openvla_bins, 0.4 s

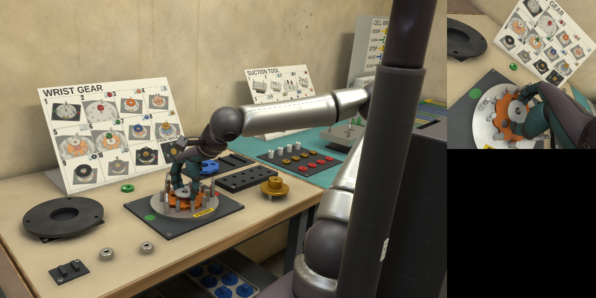R -98 104 981, -9 93 35, -66 -32 68, 45, tips 16 16 124, 24 76 126, 6 75 125, -10 43 56, -22 42 51. Base. Camera 1338, 5 -94 -34

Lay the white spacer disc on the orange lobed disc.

128 132 129 128 128 128 80 128 128 128 128 128 128 128 128 128 128 128 128 128 128 128 128 128 128
